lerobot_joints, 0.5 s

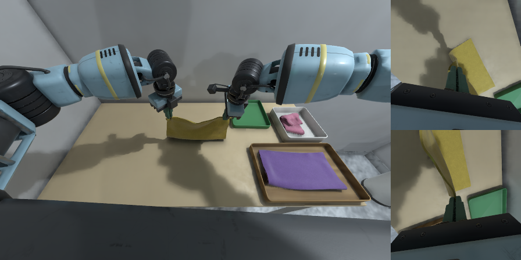R joints 127 27 -111 96 -90 64 -22, 557 -102 176, 24 9 -97, 97 2 24, 3. L joints 113 27 -92 89 -96 90 -70, 552 135 179, 8 8 -99, 74 -67 1, 2. Torso joints 439. Base. Head 3 52. Camera 171 4 564, 62 3 -78, 5 -100 0
{"right_j1.pos": 126.7, "right_j2.pos": 26.8, "right_j3.pos": -111.5, "right_j4.pos": 95.9, "right_j5.pos": -90.4, "right_j6.pos": 64.0, "right_j7.pos": -22.3, "right_grip.pos": 3, "left_j1.pos": 113.5, "left_j2.pos": 26.7, "left_j3.pos": -92.3, "left_j4.pos": 88.7, "left_j5.pos": -95.9, "left_j6.pos": 89.8, "left_j7.pos": -69.9, "left_grip.pos": 2, "t1.pos": 438.9, "forward.pos": 0.0, "left.pos": 0.0, "turn_left.pos": 0.0, "pan.pos": 2.9, "tilt.pos": 51.6}

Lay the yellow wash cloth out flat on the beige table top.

{"right_j1.pos": 124.6, "right_j2.pos": 29.1, "right_j3.pos": -117.3, "right_j4.pos": 109.7, "right_j5.pos": -103.6, "right_j6.pos": 59.7, "right_j7.pos": -6.2, "right_grip.pos": 4, "left_j1.pos": 108.2, "left_j2.pos": 30.9, "left_j3.pos": -95.1, "left_j4.pos": 102.0, "left_j5.pos": -100.7, "left_j6.pos": 86.3, "left_j7.pos": -59.6, "left_grip.pos": 3, "t1.pos": 439.4, "forward.pos": 0.0, "left.pos": -0.1, "turn_left.pos": 0.0, "pan.pos": 3.0, "tilt.pos": 51.5}
